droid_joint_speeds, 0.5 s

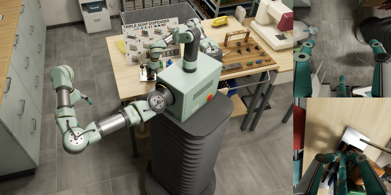R joints 84 40 -104 118 -138 86 -80, 459 -160 60, 18 4 -98, 73 -68 11, 0, tips 0 -10 147, 6 4 146, -5 4 146. L joints 137 85 -108 115 -135 150 -119, 319 466 316, 0 0 -100, 0 -100 0, 142, tips 0 82 147, 71 -41 147, -71 -41 147. Torso joints 433. Base. Camera -491 708 1231, 51 -44 -74, -68 -73 -4

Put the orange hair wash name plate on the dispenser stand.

[-0.03, -0.02, 0.00, -0.03, 0.00, -0.03, -0.01, 0.94, 0.000, 0.000, 0.000, 0.000, 0.000, 0.000, 0.000, 0.000, 0.000, 0.00, 0.00, 0.00, 0.00, 0.00, 0.00, 0.00, 0.00, 0.000, 0.000, 0.000, 0.000, 0.000, 0.000, 0.000, 0.000, 0.000, 0.000, 0.000, 0.000, 0.000]
